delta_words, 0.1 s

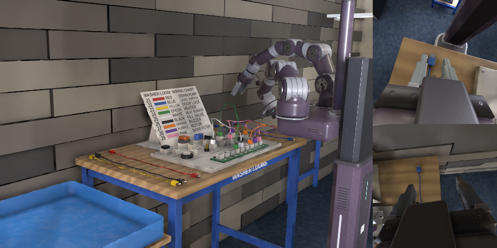R 309 283 2351, -43 85 31, 57 -1 82, 85. L 542 425 2035, 52 75 -40, -58 -3 -81, 32. Base. Camera 479, 0 20 98, 100 -1 0

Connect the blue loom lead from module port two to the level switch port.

R down 2 away 1 tipaway 0 L left 1 down 2 away 1 tipaway 0 B500500500
